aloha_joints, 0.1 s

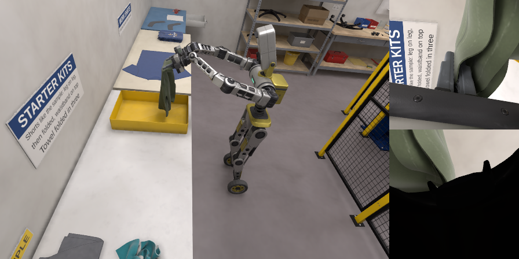R joints 102 14 -78 54 56 -56 -45, 736 -77 1297, 87 14 -47, 48 -4 88, 7. L joints 102 1 -77 39 47 -60 -48, 748 47 1297, 88 1 -47, -47 4 -88, 4. Torso joints 487. Base. Camera 645 1373 2010, -8 -72 -68, -99 2 11
[1.783, 0.011, -1.337, 0.687, 0.812, -1.050, -0.835, 0.03, 1.774, 0.238, -1.359, 0.945, 0.972, -0.979, -0.788, 0.06, 0.487, 0.000, 0.000, 0.000]

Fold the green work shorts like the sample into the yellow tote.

[1.761, -0.018, -1.350, 0.611, 0.756, -0.947, -0.808, 0.04, 1.750, 0.203, -1.369, 0.872, 0.920, -0.881, -0.803, 0.05, 0.487, 0.000, 0.000, 0.000]
